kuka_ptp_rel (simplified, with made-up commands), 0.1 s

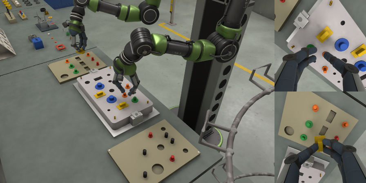R joints 24 6 104 32 -86 128, 516 -350 106, 0 0 -100, -84 -54 0, 8, tips 0 -12 145, 12 13 146, -12 13 146. L joints -16 1 108 20 -76 148, 487 69 92, -3 3 -100, 65 -76 -4, 16, tips 0 17 146, 12 -16 147, -12 -16 146. Torso joints 692. Base. Camera 849 680 668, -43 -64 -64, -83 56 0

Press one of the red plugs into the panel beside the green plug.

R: PTP_REL {A1 -1.68, A2 -0.09, A3 0.21, A4 0.63, A5 -1.19, A6 -1.71}
R: GRIP(0.0)
L: PTP_REL {A1 2.29, A2 -0.27, A3 0.34, A4 1.22, A5 -0.83, A6 -2.05}
